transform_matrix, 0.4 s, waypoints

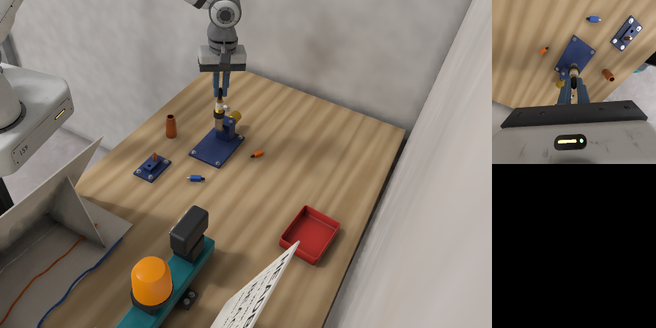R 599 214 194, 0 0 -100, -90 -45 0, 10. Base. Camera 873 -671 852, -15 70 -70, 96 28 8
matrix: 0.446 -0.895 -0.001 0.599 -0.895 -0.446 0.002 0.214 -0.002 0.000 -1.000 0.194; gripper: 0.010
base: 0.000 0.000 0.000

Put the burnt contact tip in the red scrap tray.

matrix: 0.991 -0.133 -0.003 0.599 -0.133 -0.991 0.000 0.213 -0.002 0.000 -1.000 0.198; gripper: 0.000
